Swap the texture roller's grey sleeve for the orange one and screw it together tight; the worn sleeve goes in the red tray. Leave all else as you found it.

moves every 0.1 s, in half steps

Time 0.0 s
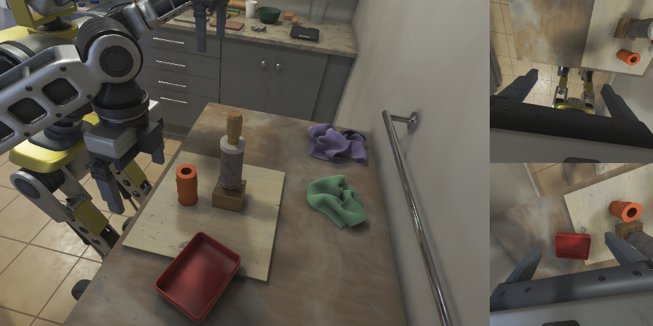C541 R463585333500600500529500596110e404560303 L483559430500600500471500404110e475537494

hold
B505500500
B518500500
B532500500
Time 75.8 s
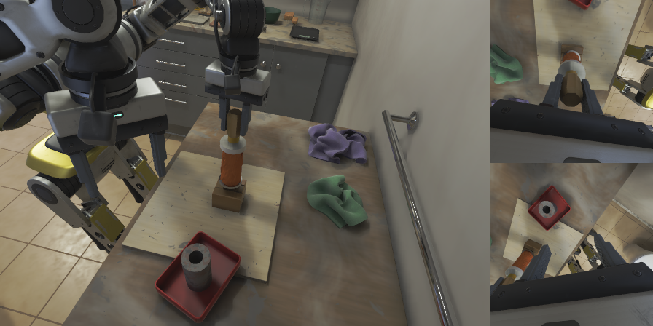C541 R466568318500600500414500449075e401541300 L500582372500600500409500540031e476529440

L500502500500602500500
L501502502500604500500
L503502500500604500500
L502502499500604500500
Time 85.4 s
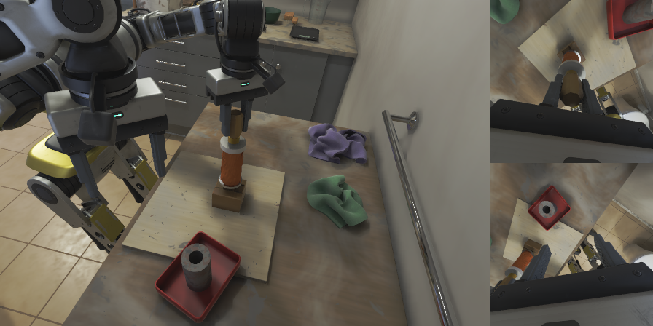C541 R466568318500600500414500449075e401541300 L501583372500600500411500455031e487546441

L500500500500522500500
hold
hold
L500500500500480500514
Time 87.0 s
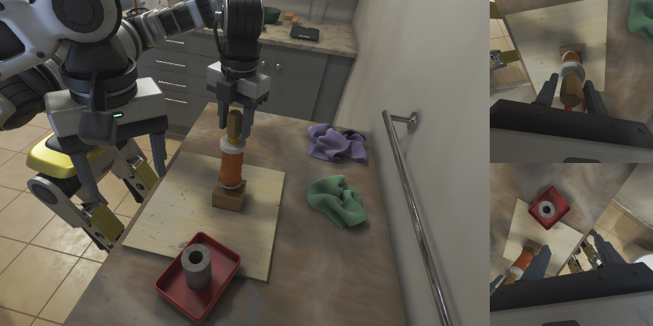C541 R466568318500600500414500449075e401541300 L501583372500600500588500453045e485541442

L500500500500394500500
L500500500500394500500
L500500500500394500500e491484502
L500500500500394500500
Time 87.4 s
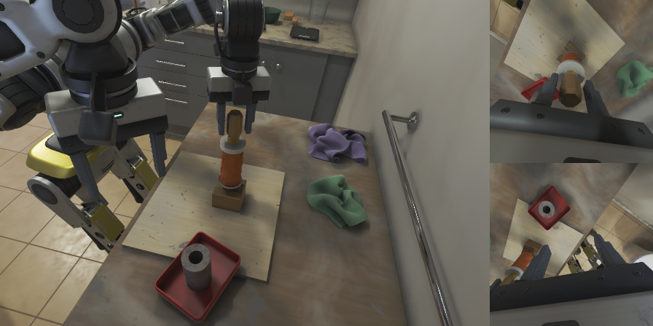C541 R466568318500600500414500449075e401541300 L501583372500600500598500522045e484539442

L500498500500394500500
L499500498500394500500
L500500500500394500500
L500500500500394500500
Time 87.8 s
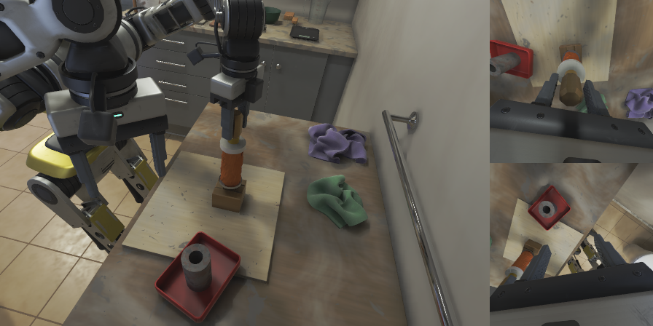C541 R466568318500600500414500449075e401541300 L501583372500600500543500590045e483536442

L500500500500394500500
L500500500500394500500
L500500500500394500500
L500500500500394500500e485480497
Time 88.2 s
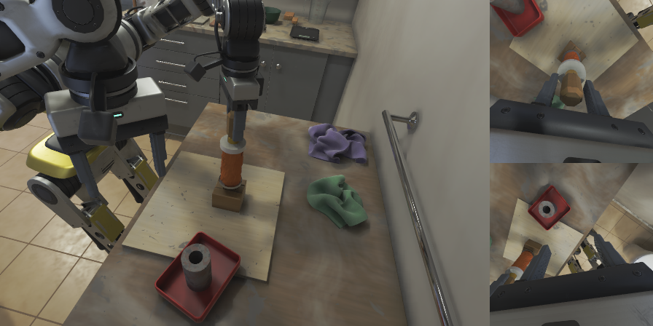C541 R466568318500600500414500449075e401541300 L501583372500600500474500597045e481533442

L501500502500394500500
L500498500500394500500
L500500500500394500500
L500500500500394500500
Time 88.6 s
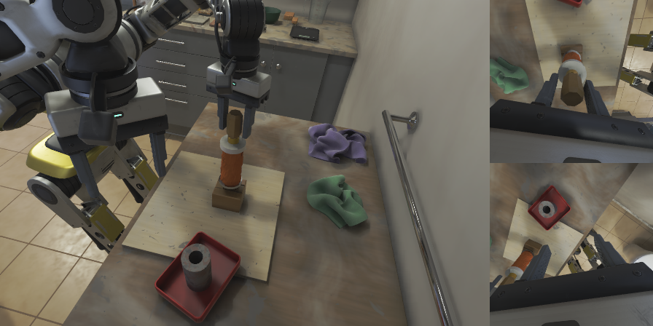C541 R466568318500600500414500449075e401541300 L501583372500600500408500539045e478529441

L500500500500402500500
L500498500500438500500
hold
hold
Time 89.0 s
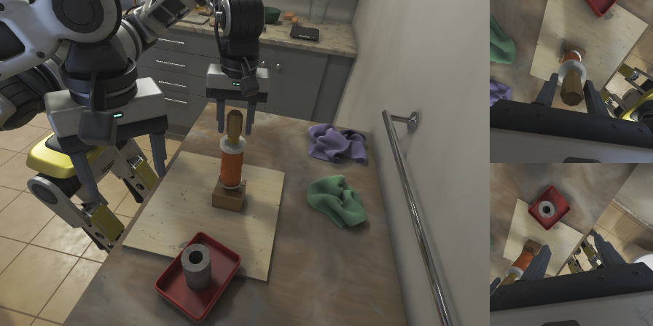C541 R466568318500600500414500449075e401541300 L501583372500600500400500502045e476528440

hold
L500502500500514500477
L500502500500532500500
L500500500500564500500
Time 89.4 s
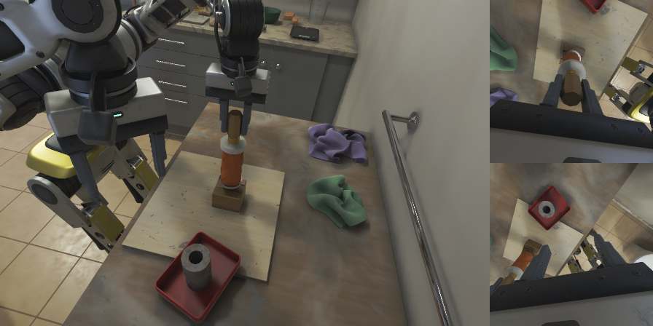C541 R466568318500600500414500449075e401541300 L501583372500600500402500520031e476528440

L500500500500592500500
L500500500500604500500
L500502500500606500500
L500502500500608500500
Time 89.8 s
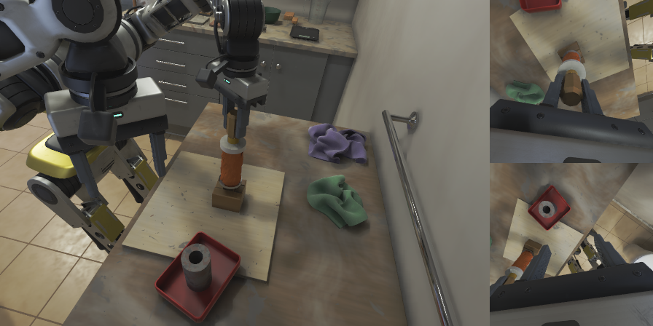C541 R466568318500600500414500449075e401541300 L501583372500600500445500583031e479531441

L500502500500608500500
L500502500500608500500
L500502500502608499500e507510499
L501502502502606499500
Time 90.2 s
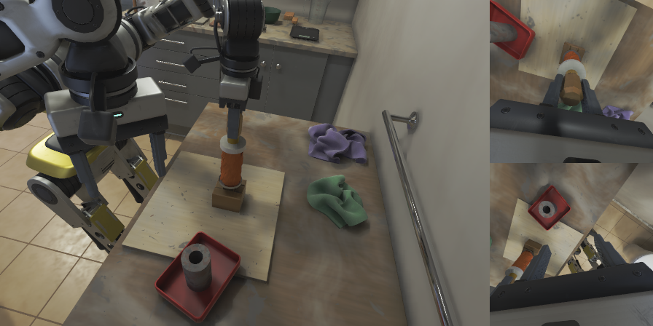C541 R466568318500600500414500449075e401541300 L500583372500600500523500597031e482534442

L501502502500606500500
L501502502500608500500
L500502500502608499500
L500502500502608499500
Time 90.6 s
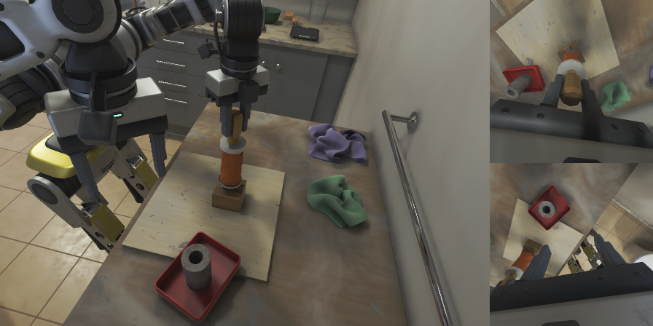C541 R466568318500600500414500449075e401541300 L500583372500600500587500550031e484537442

L501502502500608500500
L501502502500606500500
L501502502500606500500
L501502502500608500500
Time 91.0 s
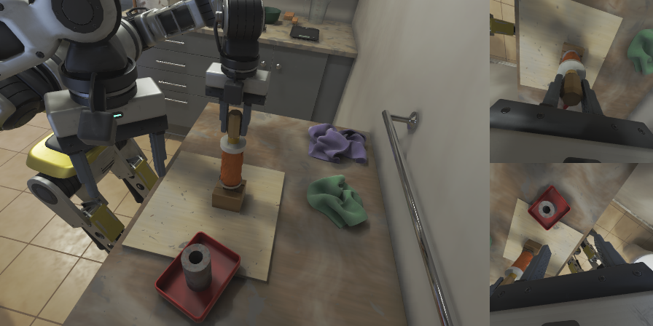C541 R466568318500600500414500449075e401541300 L500583372500600500598500481031e485540442

L500502500500608500500e502506499
L502502499502608499500
L502502499500608500500
L501502502500606500500
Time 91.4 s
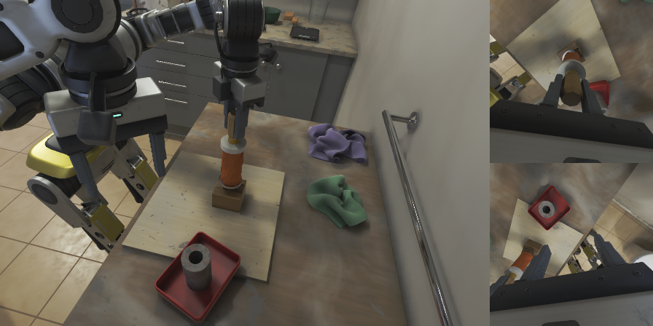C541 R465568317500600500414500449075e401541300 L500583372500600500545500411031e486542441

L501502502500606500500
L501502502500608500500
L502502499500608500500
L502502499500608500500
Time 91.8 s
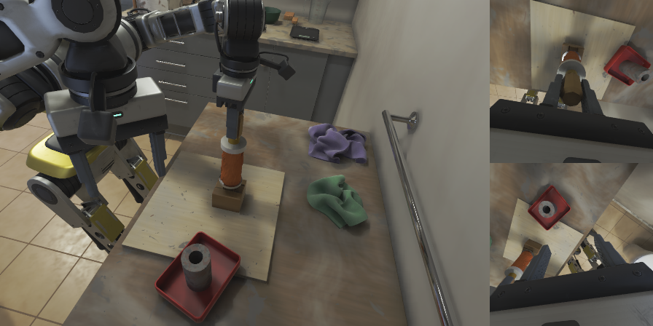C541 R466568318500600500414500449075e401541300 L501583372499600500466500406031e487545441

L500502500500608500500
L500502500499608498500
L500502500500600500500
L502502499500562500500
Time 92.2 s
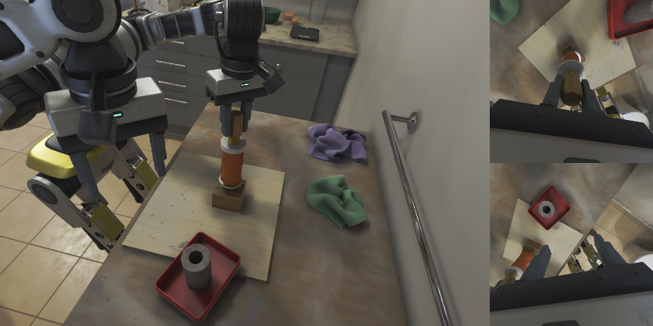C541 R466568318500600500414500449075e401541300 L501583372500600500414500450031e487547441

hold
hold
hold
L500502500500482500515
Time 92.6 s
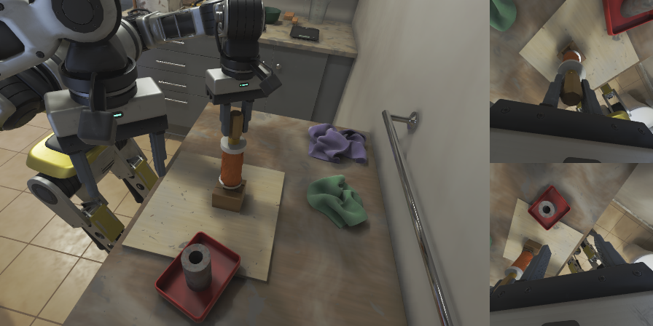C541 R466568318500600500414500449075e401541300 L501583372500600500410500456031e487547441

L500502500500458500514
L500502500500428500500
L500498500500406500500
L500498500500396500500e495484504
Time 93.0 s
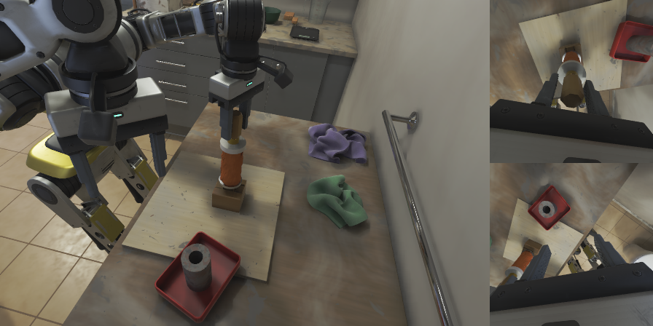C541 R466568318500600500414500449075e401541300 L501583372499600500449500414045e487546441

L500500500500394500500
L500500500500394500500
L500500500500394500500
L500500500500394500500
